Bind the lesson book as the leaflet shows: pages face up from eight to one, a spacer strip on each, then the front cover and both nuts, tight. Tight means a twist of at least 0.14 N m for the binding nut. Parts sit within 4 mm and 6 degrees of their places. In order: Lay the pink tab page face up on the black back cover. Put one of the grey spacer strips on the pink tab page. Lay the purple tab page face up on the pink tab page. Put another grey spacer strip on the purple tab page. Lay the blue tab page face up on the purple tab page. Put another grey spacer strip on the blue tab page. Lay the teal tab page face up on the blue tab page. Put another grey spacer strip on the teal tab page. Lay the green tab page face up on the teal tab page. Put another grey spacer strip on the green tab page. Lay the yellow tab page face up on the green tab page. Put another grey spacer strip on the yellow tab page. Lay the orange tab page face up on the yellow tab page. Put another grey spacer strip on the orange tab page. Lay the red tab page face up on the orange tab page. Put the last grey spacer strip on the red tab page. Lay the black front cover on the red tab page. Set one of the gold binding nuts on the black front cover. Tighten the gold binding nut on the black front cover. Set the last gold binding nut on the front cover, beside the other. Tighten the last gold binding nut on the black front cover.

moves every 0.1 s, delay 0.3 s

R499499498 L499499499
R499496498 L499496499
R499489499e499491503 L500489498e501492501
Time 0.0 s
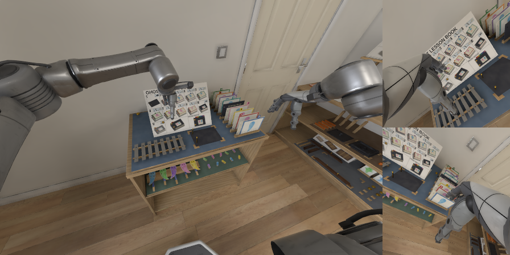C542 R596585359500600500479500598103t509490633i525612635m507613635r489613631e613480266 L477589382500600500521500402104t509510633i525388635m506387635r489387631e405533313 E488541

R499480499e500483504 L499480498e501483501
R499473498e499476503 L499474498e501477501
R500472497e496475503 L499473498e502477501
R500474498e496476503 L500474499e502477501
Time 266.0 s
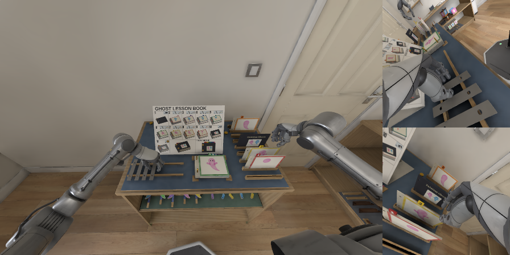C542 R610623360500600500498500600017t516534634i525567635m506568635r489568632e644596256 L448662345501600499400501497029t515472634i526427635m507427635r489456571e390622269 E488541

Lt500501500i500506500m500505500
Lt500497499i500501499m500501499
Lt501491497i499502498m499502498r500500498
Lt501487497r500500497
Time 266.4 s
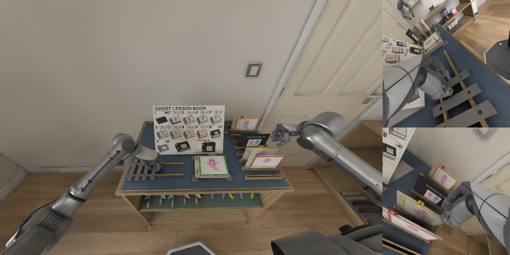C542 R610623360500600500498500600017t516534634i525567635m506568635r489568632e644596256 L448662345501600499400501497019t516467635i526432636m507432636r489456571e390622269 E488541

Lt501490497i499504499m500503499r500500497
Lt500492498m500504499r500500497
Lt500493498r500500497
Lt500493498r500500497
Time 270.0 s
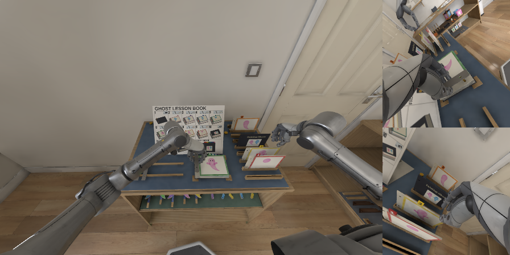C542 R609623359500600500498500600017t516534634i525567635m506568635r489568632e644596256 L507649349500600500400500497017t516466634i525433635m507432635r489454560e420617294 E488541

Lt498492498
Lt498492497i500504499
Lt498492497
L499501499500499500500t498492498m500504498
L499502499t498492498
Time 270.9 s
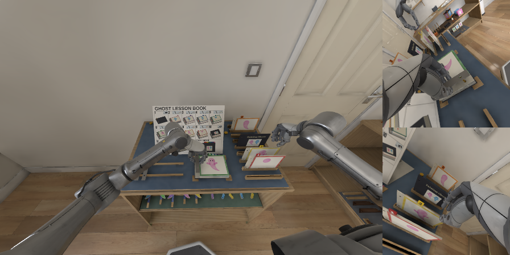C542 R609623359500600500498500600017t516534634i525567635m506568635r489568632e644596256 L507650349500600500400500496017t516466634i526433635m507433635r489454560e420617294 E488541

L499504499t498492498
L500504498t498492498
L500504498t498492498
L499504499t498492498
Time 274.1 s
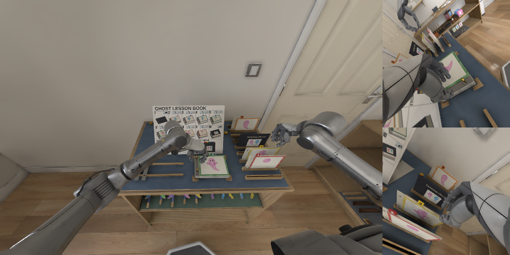C542 R609623359500600500498500600017t516534634i525567635m506568635r489568632e644596256 L507646349500600500400500496030t515473634i526427635m507426635r489457571e419616295 E488541

L499499499
hold
R499499498
R499504498
R499509499
R500515499
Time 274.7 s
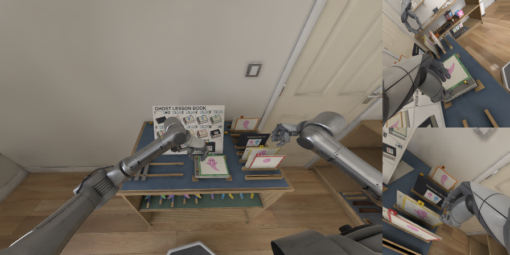C542 R609623359500600500498500600017t516534634i525567635m506568635r489568632e644596256 L507643349500600500400500496030t515473634i526427635m507426635r489457571e419614296 E488541

R499518499
R499518499
R499515499
R499513498
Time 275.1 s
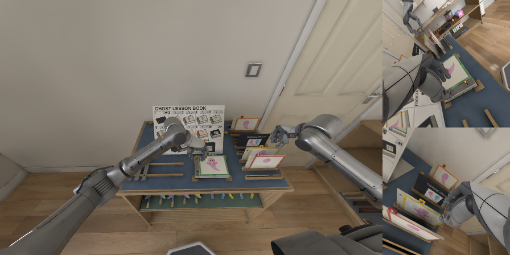C542 R609627359500600500498500600017t516534634i525567635m506568635r489568632e643598255 L507643349500600500400500496030t515473634i526427635m507426635r489457571e419614296 E488541

R499511498
R499508499
R499505499
hold
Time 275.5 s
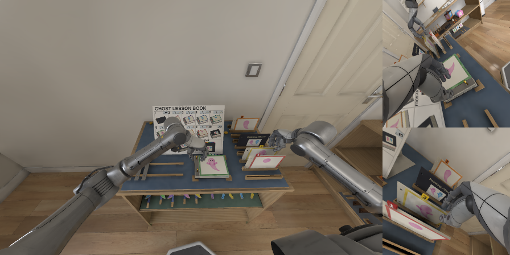C542 R609633359500600500498500600017t516534634i525567635m506568635r489568632e641601253 L507643349500600500400500496030t515473634i526427635m507426635r489457571e419614296 E488541

hold
hold
hold
Rt500501500i500499500m500499500r500498500
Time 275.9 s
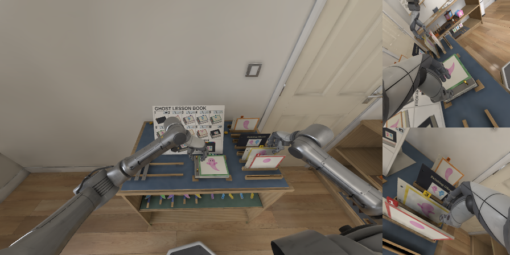C542 R609637359500600500498500600017t516534634i525567635m506568635r489568632e640603253 L507643349500600500400500496030t515473634i526427635m507426635r489457571e419614296 E488541

Rt501504500i500496500m500496500r500494500
hold
Rt501504500i500495500m500496500r500494500
Rt500503500i500495500m500496500r500494500
Rt500503500i500495500m500496500r500494500
Rt500503500i500495500m500495500r500495500
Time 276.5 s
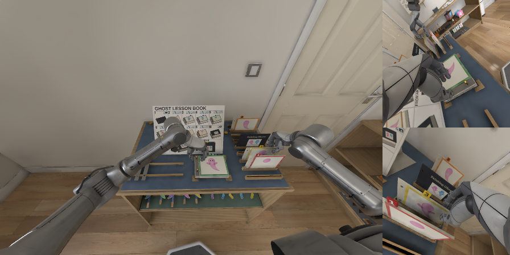C542 R609637359500600500498500600013t516536634i525565635m506566635r489565632e640603253 L507643349500600500400500496030t515473634i526427635m507426635r489457571e419614296 E488541

Rt500499500i500495500m500495500r500499499
Ri500497500m500495500
Rt501507498i499497498m500500499r500498499
Rt502518495i498494497m500499499
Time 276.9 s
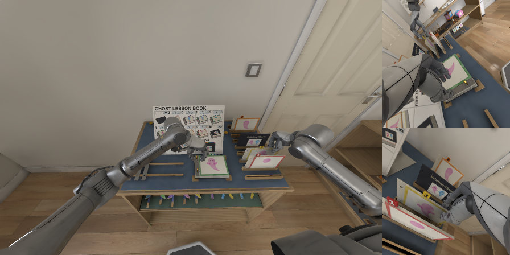C542 R609637359500600500498500600004t517539634i525558636m506560635r489558632e640603253 L507643349500600500400500496030t515473634i526427635m507426635r489457571e419614296 E488541

Rt503526490i497489495m500496497r500497499
Rt503525490i497486494m499494497r500496498
Rt503524490i497485494m499493497r500495498 Lt500502501i500497500m500497500
R499498499t502524490 L499499499501501500500t500503501
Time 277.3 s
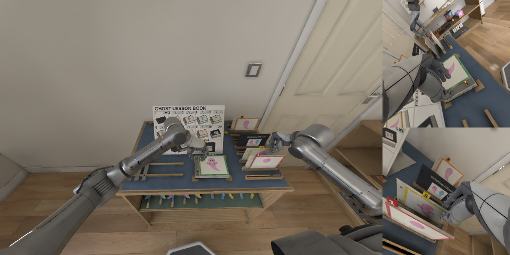C542 R609637359500600500498500600001t517540634i525557635m506558635r489557631e640603253 L507643349500600500400500496030t515473634i526427635m507426635r489457571e419614296 E488541

R499496499t502524490 L498498498502501501500
R500494499t502525490 L498497498504501501500t500501500
R500493499t502525490i498486494 L498497497505501502500
R499491498t502525490 L497497497506502502500
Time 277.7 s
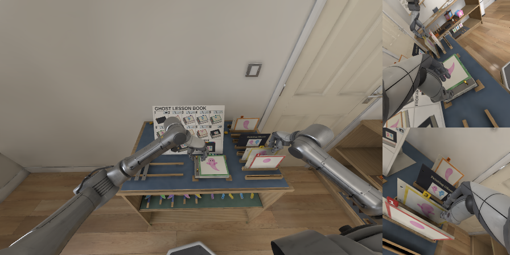C542 R609637359500600500498500600000t517541634i524557636m506557635r488557631e640603253 L507643349500600500400500497034t514475634i526424635m507424636r489457571e419614296 E488541

R499490499t502525490 L497496497507503503500
R499488499t502525490 L496495497509503503500
R499487499t502525490i496487494 L496495496510503504500
R499485498t502525489 L496495495511504505500
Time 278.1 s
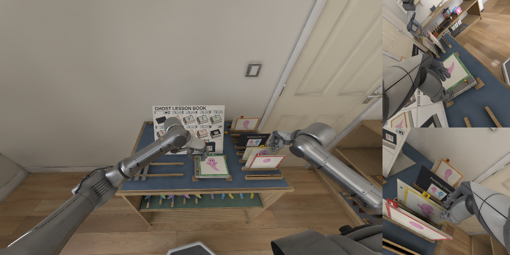C542 R609635359500600500497500600000t517541634i525556636m506557635r488557631e641602253 L507642349498600505400498498036t514476634i526424635m507423636r489457571e418614296 E488541

R500484499t502525490 L495494495512504505500
R500483499t502524490i498485493 L495494495513505506500
R499482499500500501500t501524490i498484493 L495494495514506507500
R500481499500500502500t501524490 L494494495515507507500
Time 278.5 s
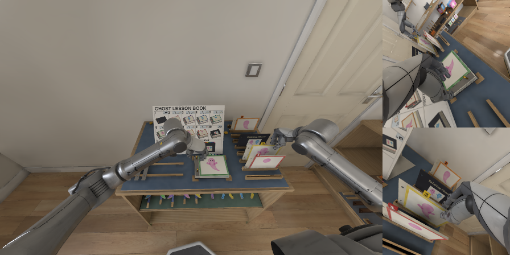C542 R609630359500600500498500600000t517541634i524557636m506557635r488556631e642599254 L505640348493598520400492503036t514476634i526424635m507423636r489457571e415613296 E488541

R500481499500500504500t501524490m500495497 L494494495515507507500
R500482499500500506500t501524490 L494494495514507508500
R500485498500499506500t501524490 L494494495514507508500
R500486498499500506500t501524490 L494494496514507508500
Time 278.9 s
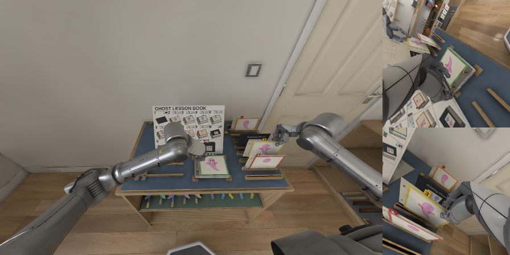C542 R609623359499600500498500600000t517541634i525557636m506557635r488555631e644596256 L503638348486591540402482508036t514476634i526424635m507423636r489457571e412612295 E488541

R500486499499500507500t501524490 L495495496514507508500
R500485499500500507500t501524490 L495495496514508508500
R501486499500500507500t501524490 L495496496514508509500
R500485498500500506500t501524490 L495496496514508509500
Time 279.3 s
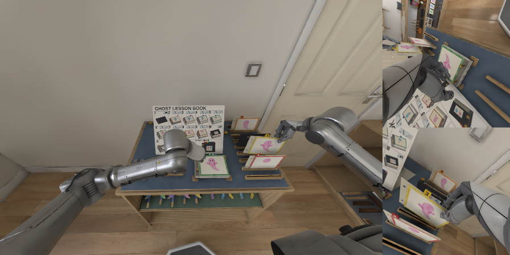C542 R609617359491600499497500600000t517541634i525557636m506557635r488555631e645594256 L500635347482579559406469513036t514476634i526424635m507423636r489457571e409611296 E488541

R500485499500500506500t501524490 L495496496514508509500
R500486499500500506500t501524490 L495495496513508509500
R501487499500500506500t500524490 L495495497513508509500
R501486499500500506500t500524490r500496498 L496496497513508509500
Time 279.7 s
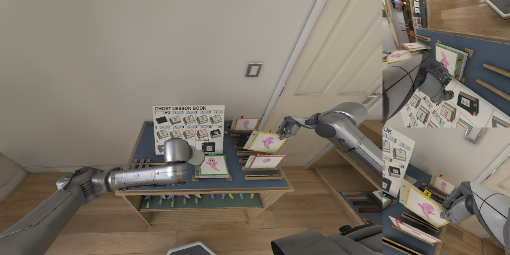C542 R609612359481598499497501600000t517541634i525557636m506557635r488555631e645593256 L498633347481563575412455516036t514476634i526424635m507423636r489457571e407609296 E488541

R500486498500500507500t500524490m500495498 L496497497513508509500
R500485499500500507500t500524490 L496496497513508509500
R500486499500500507500t500524490r501497499 L496496498512508510500
R500486499500500506500t500524490 L496496499512509510500
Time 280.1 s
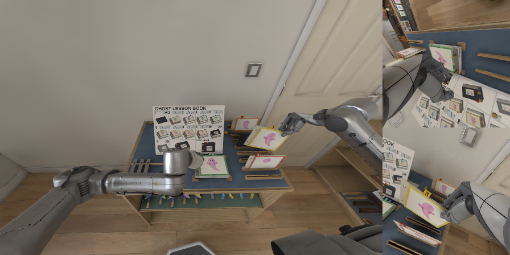C542 R609607359473596499497500600000t517541634i525557636m506557634r488555631e645592256 L497630347483545587421441515036t514476634i526424635m507423636r489457571e405607296 E488541

R500486499500500506500t500524490 L496496499512509510500
R500486499500500506500t500524490r500496498 L496496499512509510500
R500487498500500507500t500524490 L497497499512508510500
R498488499499500507500t500524490 L497497499512508510500
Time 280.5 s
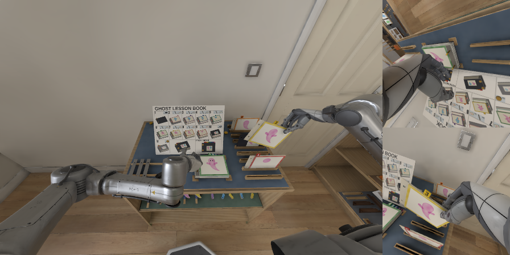C542 R609601359464593499497500600000t517541634i525557636m506557635r489556631e645592257 L496628347489527596432428513036t514476634i526424635m507423636r489457571e402604297 E488541

R496489499499500507500t500524490 L497497499512509511500
R493490500499500506500t500524490 L497497500512509511500
R491492500498500506500t500524490 L497497500512509511500
R488494500498500506500t500524490 L497497500511508511500
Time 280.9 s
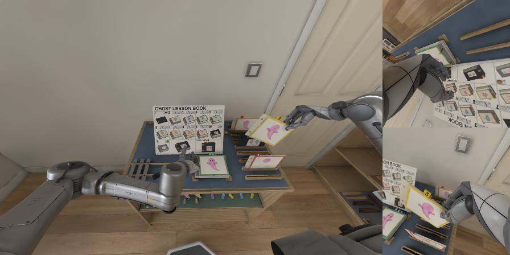C542 R609596359455589498497501600000t517541634i525557636m506557635r489555631e645592258 L495626347498510600444417507036t514476634i526424635m507423636r489457571e400601298 E488541

R486495501498499506500t500524490 L497496501511508511500
R484497501498499506500t500524490 L498496501511509511500
R483498502497500506500t500524490 L499497501511509511500
R481499502497500505500t500524490m500496498 L499496501511509511500
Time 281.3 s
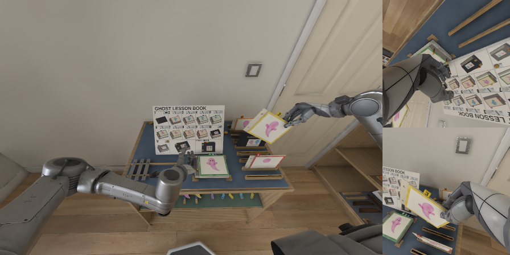C542 R606593360448586496497503600000t517541634i525557636m506557635r489555631e645592260 L495625347509496599457410500036t514476634i526424635m507423636r489457571e398597299 E488541

R482499502497499505500t499524490 L498496501511509511500
R482499501497499505500t499524490 L498496501511509511500
R482499501497499506500t499524490 L499497501511509511500
R482500501498500506500t499524490 L500497501511509511500
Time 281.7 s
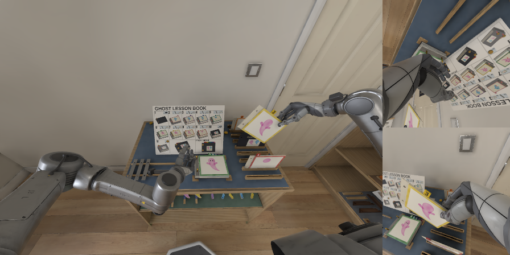C542 R598593361441580492496507600000t517541634i525557636m506557635r489555631e644592263 L496623348525482595473404489036t514476634i526424635m507423636r489457571e397592301 E488541

R482501501498500506500t499524490 L500496502511508512500
R482501501497500505500t499524490r500497499 L500496502510508512500
R482501502497499505500t499524490 L500496503510509512500
R482501502497499506500t499524490 L500496503510509512500
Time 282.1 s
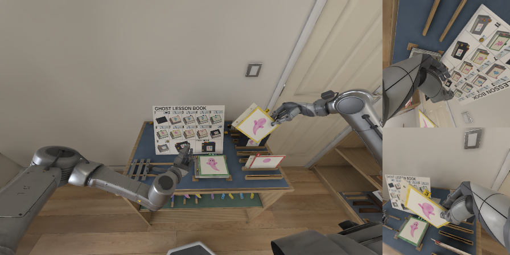C542 R591593362435575488494510599000t517541634i525557636m507557635r489555631e643593266 L496621349540473587486404476036t514476634i526424635m507423636r489457571e395587302 E488541

R482502502497499506500t499523490r500496498 L501496503510509512500
R482503501497500505500t499523490 L501496503510509512500
R482503501498500505500t499523490 L501496503510509512500e502480507
R482503501498500505500t499524490r500497499 L501495503510508511500
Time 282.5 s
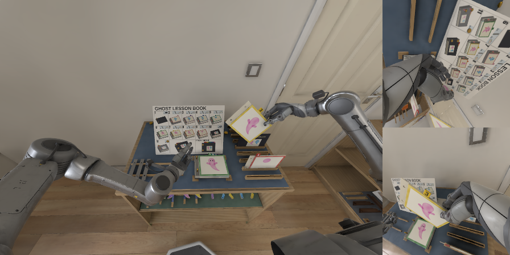C542 R583593363430569484492514599000t517541634i525557636m507557635r489556631e642595269 L497620350555469577499407464036t514476634i526424635m507423636r489457571e394581305 E488541

R482503501497499505500t499524490 L501495504510508512500
R482504502497499506500t499524490 L501496504510509512500
R482504502497500506500t499523490 L502495504510509512500
R482505501498500505500t499523490r500496498 L503496504510509512500
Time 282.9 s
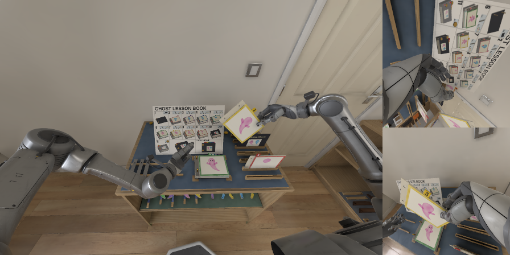C542 R576595364425564481490518598000t517541634i525557636m507557635r489555631e639598271 L499618351569469565509414450036t514476634i526424635m507423636r489457571e395574307 E488541

R482504501498500505500t499523490 L503495503510509512500
R482505501497499505500t499523490 L503496503510509512500
R482506501497499505500t499524490 L503495504510509512500
R483505501497500505500t499524490r501497499 L504495504510509513500e509477507
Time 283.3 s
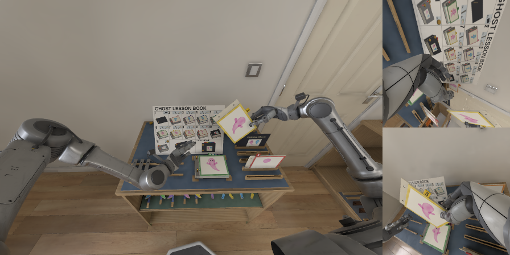C542 R569597365421557478488521597000t517541634i525557636m507557635r488555631e637601274 L501617352582474552516424437036t514476634i526424635m507423636r489457571e396566309 E488541

R483505501498500505500t499523490 L504495504510509513500
R483505501498500505500t499523490 L504495504509508512500
R483506501497500505500t498523490 L503495504509508512500
R483505501497499505500t498523490 L503495503509508512500
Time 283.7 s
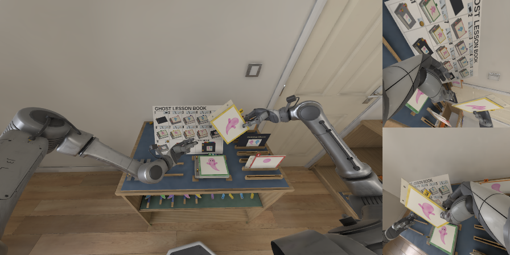C542 R562599365417550475485524596000t517541634i525557636m507557635r489555631e634605277 L503616353591483537519437425036t514476634i526424635m507423636r489457571e398558311 E488541

R484504501498499505500t498523490e488512507 L504495502508508511500e503487501
R486504501498500504500t498523490 L505495502507507509500e499495499
R488503500499500503500t498523491e491508504 L506495502506506508500
R490502500499500503500t498523491 L510497502505504506500e508496503
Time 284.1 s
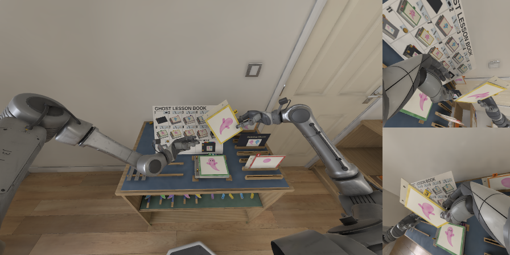C542 R555602366414543472483527595000t517541634i525557636m507557635r489555631e630609279 L505615355597495525520451415036t514476634i526424635m507423636r489457571e401550313 E488541

R492500500t498523490e493500502 L514496503504503504500
R494503499499500502500t498523490 L513502501
R496498500t498523490 L511498501
R497502498t498523490 L505502499
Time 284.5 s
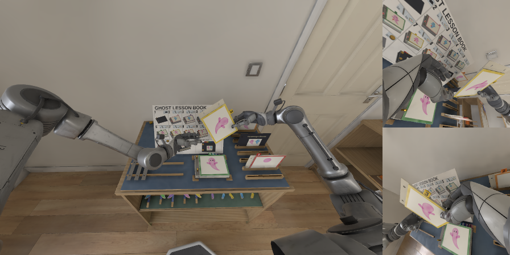C542 R550602367412538471481528594000t517541634i525557636m507557635r489555631e627612280 L508613356598505517517461410036t514476634i526424635m507423636r489457571e402546313 E488541

Rt498523490
Rt498523491
Rt498523491
Rt498523491 L500499498t500499500m500501500
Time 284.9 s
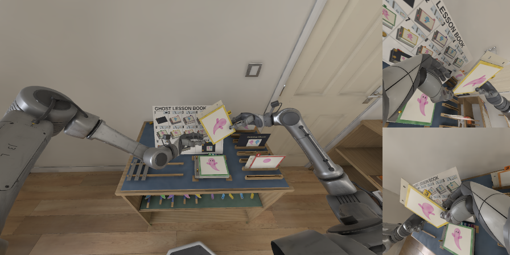C542 R548604367412536470480528594000t517541634i525557636m507557635r489555631e626613280 L513615356599506515517462409036t514476634i526424635m507423636r489457571e406547315 E488541

Rt498523490 L504500498
Rt498523490 L508500498t500498500i500502500m500502500
Rt498523490 L513501499500499501500
Rt498523491r500496498 L516501499500498501500t500498500m500502500
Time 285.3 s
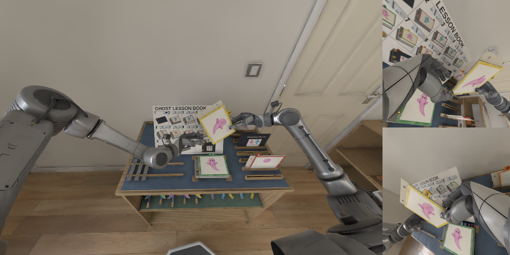C542 R548604367412536471480528594000t517541634i525557636m507557635r489555631e626613280 L513614356599506516517462409035t514475634i526424635m507424636r489457571e406547315 E488541

Rt498523491 L519502498501498501500t500497499i499501500
Rt498523491m500497499 L519502499t500498500i500501500m500502500
Rt498523491r500497499 L518501500t500497499m500502499
Rt498523490 L515500500t500494499i500503500m500503499r500500497
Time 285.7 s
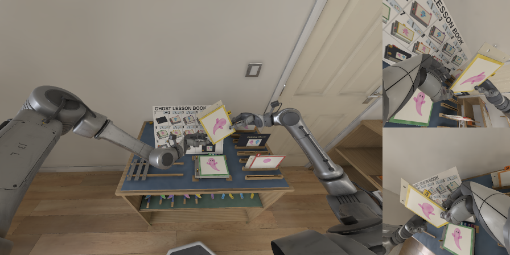C542 R548604367412536471480528594000t517541634i525557636m507557635r489555631e626613280 L519615357598507517518462409031t515473634i526425635m507426635r489457571e411548317 E488541

Rt498523490 L512500500500499500500t500499500i500502500m500501500r500500501
Rt498523490r500496498 L509499500t500498500m500501500r500500501
Rt498523491 L507499500t500502501i500501500
Rt498523491 L505499500t500499500
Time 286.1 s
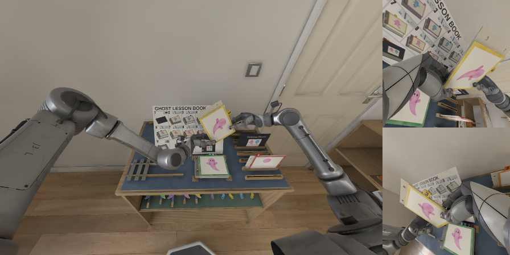C542 R548604367412536471481528594000t517541634i525557636m507557635r489555631e626613280 L526616357598507518519463409024t516468633i526428635m507429635r489457569e417550319 E488541

Rt498523491 L502500499t500495499i499504499m500503499r500500498
Rt498523490 Lt500500501i500501500m500500501r500500501
Rt498523490 Lt500502501r500500501
Rt498523490 Lm500499501
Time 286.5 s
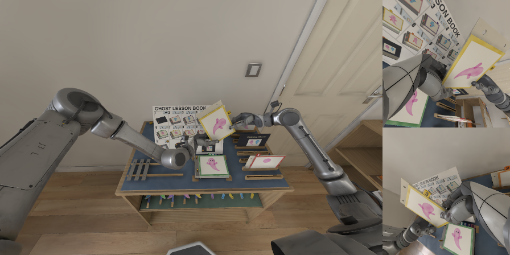C542 R548604367412536471480528594000t517541634i525557636m507557635r489555631e626613280 L529616358598507518520463409023t515469634i526429635m507429635r489457571e421551320 E488541

Rt498523491 Lt500498500i500501500m500502500
Rt498523491 Lt501494500i500504500m500506500
Rt498523491 Lt501494500i500504500
Rt498523490r500497499 Lt501494500i500505500m500506500
Rt498523490 Lt501495500i500505500m500506500
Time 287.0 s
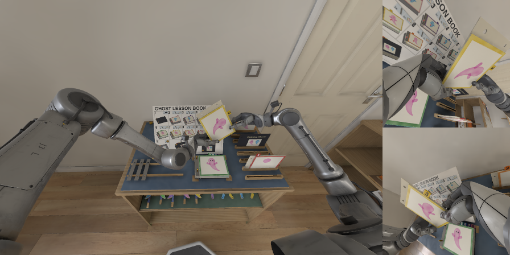C542 R548604367412536471480528594000t517541634i525557636m507557635r489555631e626613280 L529616358598507518520463409021t516468635i526431635m507431636r489457571e421551320 E488541

Rt498523490 Lt501495500i500505500m500506500
Rt498523491r500496498 Lt501495500i500505500m500506500
Rt498523491 Lt501495500i500505500m500503499
Rt498523491 Lt500500499i500505500m500501499
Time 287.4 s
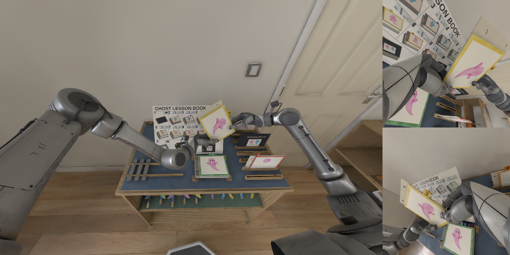C542 R548604367412536471480528594000t517541634i525557636m507557635r489555631e626613280 L529616358598507518520463409008t517461635i526436635m507438636r489457571e421551320 E488541

Rt498523491 Lt501494498i499502499m499504498
Rt498523491 Lt502487496i498504498m499508497r500500498
Rt498523490 Lt502479493i498507497m499510496r500500497
Rt498523490 Lt502479492i498509496m499510495r500500497
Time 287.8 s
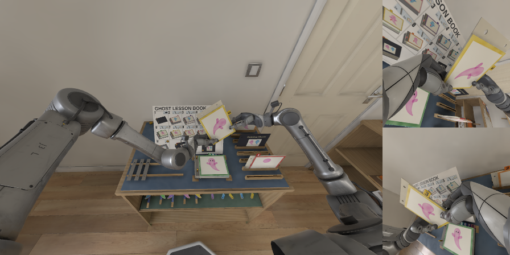C542 R548604367412536471480528594000t517541634i525557636m507557635r489555631e626613280 L529616358598507518520463409002t517459635i526441636m507441636r489457571e421551320 E488541

Rt498517494i498488495r500498499 Lt502480492m499511495r500500497
Rt499506498i499496498m500499499r500499500 Lt502480492r500500497
Rt500499500i499500500m500501500r500501500 Lt502480492r500500497
Ri499501500 Lt502480492r500500497
Rm500501500r500501500 Lt502480493m499510495r500499497
